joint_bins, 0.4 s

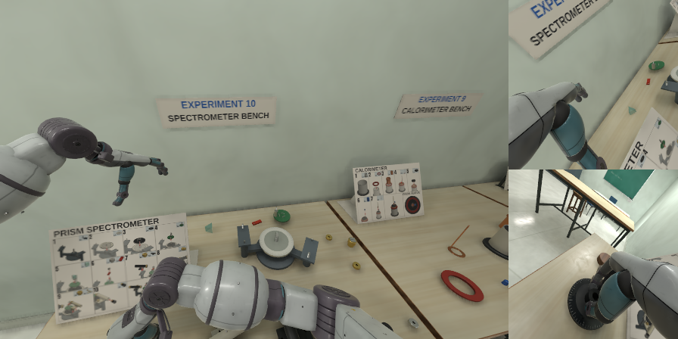R joints 51 6 -75 106 55 -72 -19, 339 306 888, -1 0 -100, -26 97 0, 25, tips 22 35 153, 30 80 154, 5 80 154. L joints 68 66 -40 111 73 -76 17, 664 358 1207, 1 0 -100, -94 34 -1, 119, tips 22 38 135, 30 -153 136, 5 -155 138. Torso joints 551. Base. Head -3 29. Camera 142 -5 1558, 87 -5 -48, -6 -100 0

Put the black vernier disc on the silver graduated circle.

132 131 134 137 130 121 137 22 128 128 128 128 128 128 128 128 128 128 128 128 128 128 128 128 255 128 128 128 128 128 128 128 128 128 128 128 128 128 128 128
